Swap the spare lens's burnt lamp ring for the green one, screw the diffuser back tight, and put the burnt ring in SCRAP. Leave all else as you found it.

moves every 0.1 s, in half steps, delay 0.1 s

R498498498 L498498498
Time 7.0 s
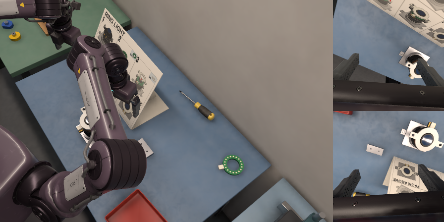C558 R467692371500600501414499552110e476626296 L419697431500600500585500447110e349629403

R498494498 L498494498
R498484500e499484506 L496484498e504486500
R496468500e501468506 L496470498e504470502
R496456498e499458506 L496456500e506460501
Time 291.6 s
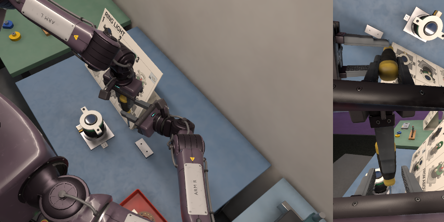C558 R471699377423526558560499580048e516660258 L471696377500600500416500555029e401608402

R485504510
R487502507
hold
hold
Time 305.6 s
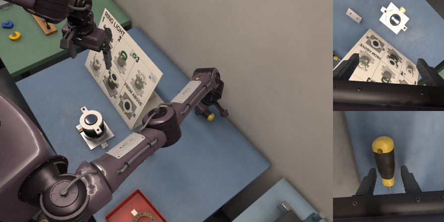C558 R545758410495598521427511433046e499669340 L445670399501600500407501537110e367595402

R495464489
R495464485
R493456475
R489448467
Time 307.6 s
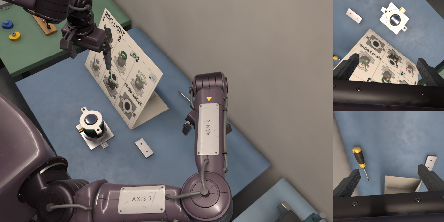C558 R532712369495597522426511434110e519637282 L445670399501600500407500537110e367595402

hold
hold
hold
hold
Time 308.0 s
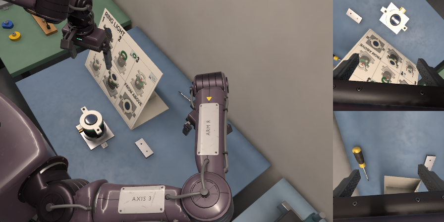C558 R532712369495598522426511434110e519637281 L446670399501600500407500537110e367595402

hold
hold
hold
hold
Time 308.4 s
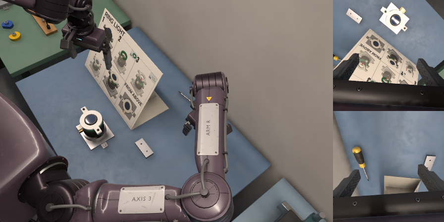C558 R532712368495598522426511434110e519637281 L446670399501600500407500537110e367595402

done
